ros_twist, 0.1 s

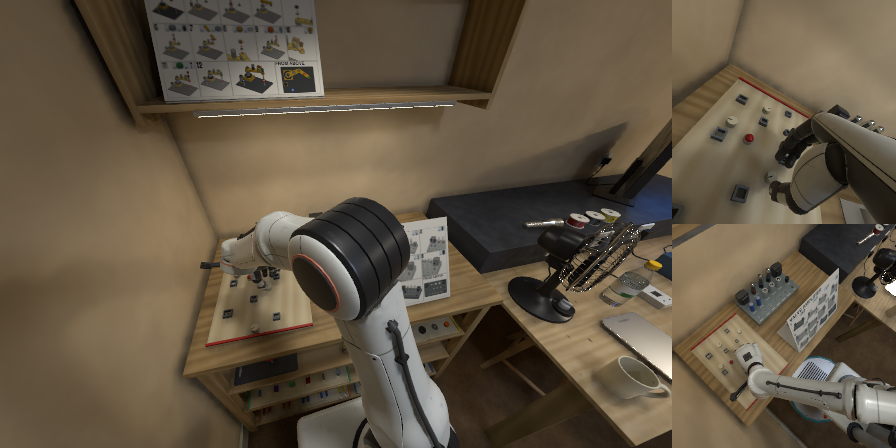R 603 238 887, 0 -1 -100, 96 -29 0, 34, tips 21 39 176, 34 94 178, 8 94 177, -14 57 94, -30 55 85. Base. Camera 25 134 1545, 77 -21 -61, -27 -96 0

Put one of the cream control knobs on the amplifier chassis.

twist: {linear: {x: 0.007, y: -0.001, z: 0.005}, angular: {x: 0.04, y: 0.01, z: 0.61}}
gripper: {position: 0.034}
thumb: {thumb_x: 0.000, thumb_y: 0.000, thumb_z: 0.000}
index: {index_x: 0.000, index_y: 0.000, index_z: 0.000}
middle: {middle_x: 0.000, middle_y: 0.000, middle_z: 0.000}
ring: {ring_x: 0.000, ring_y: 0.000, ring_z: 0.000}
little: {little_x: 0.000, little_y: 0.000, little_z: 0.000}
cmd_vel: {linear: {x: 0.000, y: 0.000}, angular: {z: 0.00}}
